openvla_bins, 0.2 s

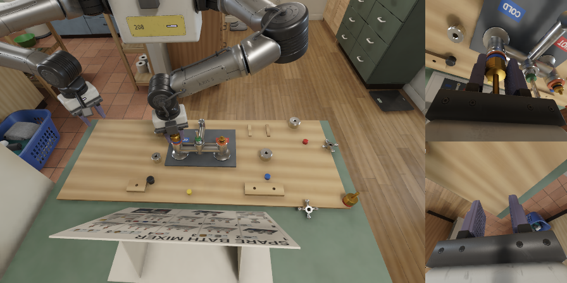R -388 -81 684, 5 62 78, -68 60 -43, 40. L -121 -21 680, 5 61 79, 97 -21 11, 31. Base. Camera 1485, -5 -62 -78

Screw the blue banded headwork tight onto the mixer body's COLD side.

128 128 128 128 128 128 108 128 129 128 130 175 187 77 128 128 128
